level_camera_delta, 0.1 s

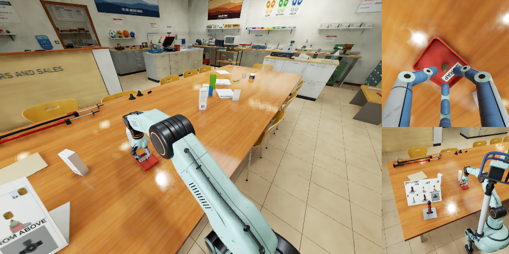R -280 591 518, 0 100 0, -84 0 55, 37, tips 0 -26 147, 23 13 147, -23 13 146. Base. Camera 650, 0 59 80, 100 0 0

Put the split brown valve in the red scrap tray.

R507459494500500500501t500499500i501501500m499501500
